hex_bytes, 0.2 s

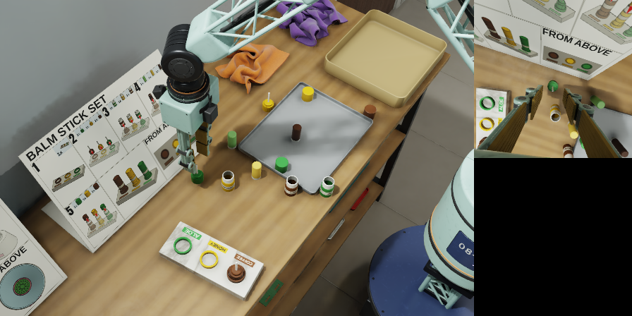R -94 1090 793, 1 100 -1, 49 1 87, 50. Camera 1194, 0 81 58, 100 -1 0

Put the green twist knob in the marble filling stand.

801804816800800800B71
